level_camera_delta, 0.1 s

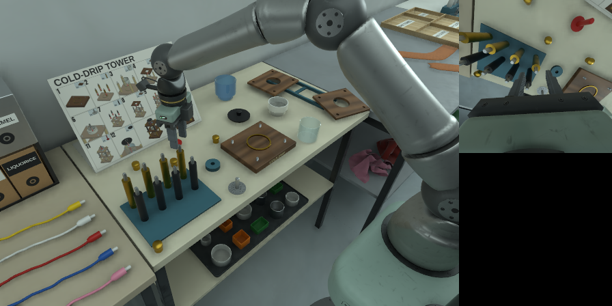R -137 530 658, 0 100 0, 32 0 95, 42. Base. Camera 690, 0 66 75, 100 -1 0

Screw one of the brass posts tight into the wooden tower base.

R499525501500500499500
